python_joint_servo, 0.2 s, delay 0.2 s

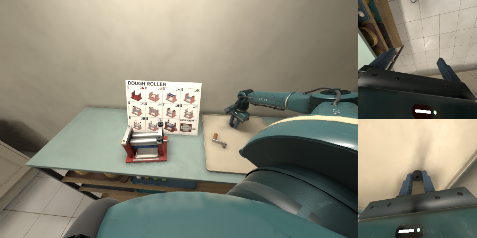R joints 48 80 -74 71 -88 64 -99, 370 -602 24, 0 0 -100, 100 -2 0, 26. L joints 97 102 -84 129 -83 101 -123, 275 419 253, 0 0 -100, -50 87 0, 110. Torso joints 448. Base. Head -31 43. Camera 100 -43 561, 62 -38 -69, -52 -86 0
right.servo_j([0.844, 1.401, -1.283, 1.237, -1.538, 1.123, -1.736])
right.gripper.move(0.026)
left.servo_j([1.701, 1.785, -1.464, 2.248, -1.445, 1.766, -2.143])
left.gripper.move(0.110)
torso.move(0.448)
base.move(0.000, 0.000, 0.000)
head.move(-0.542, 0.755)

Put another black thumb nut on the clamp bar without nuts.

right.servo_j([0.897, 1.461, -1.242, 1.323, -1.555, 1.219, -1.708])
right.gripper.move(0.000)
